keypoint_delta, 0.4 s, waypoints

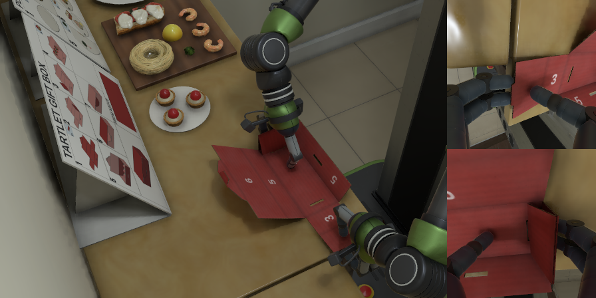R 56 999 785, -1 100 2, -44 -3 90, 68, tips 0 -44 141, 12 41 142, -12 41 142. L 168 1004 559, -21 88 43, -38 -48 79, 19, tips 0 18 130, 12 -18 130, -12 -17 130. Base. Camera 1014, -5 78 62, 100 7 0

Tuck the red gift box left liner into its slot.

R501507501491501519504498492t500506501i500500500m500500500 L477464548509517480514511468t500500500i500500500m500499500
